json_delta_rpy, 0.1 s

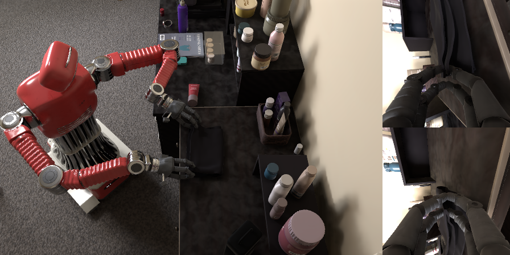R 809 159 49, 64 66 -39, -27 -29 -92, 0, tips 18 -3 147, 18 7 148, -18 7 148, -18 -10 148. L 658 349 49, 89 24 -39, -38 -10 -92, 1, tips 19 7 147, 18 -11 148, -18 -5 147, -18 4 147. Camera 1248 -284 1300, -39 40 -83, 72 70 0

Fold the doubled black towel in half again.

{"right": {"position": {"x": -0.6, "y": -1.7, "z": -2.4}, "rotation": {"roll": -0.4, "pitch": 0.5, "yaw": 0.0}}, "left": {"position": {"x": -1.1, "y": -1.6, "z": -2.4}, "rotation": {"roll": -0.1, "pitch": 0.9, "yaw": 0.5}, "grip": 0.00}}
